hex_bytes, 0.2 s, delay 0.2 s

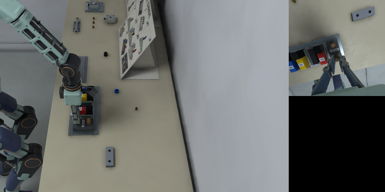R -207 1080 915, 0 100 0, 7 0 -100, 14. Camera 1157, 5 71 70, 100 -7 0

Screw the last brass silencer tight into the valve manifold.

804803845800800800FFF
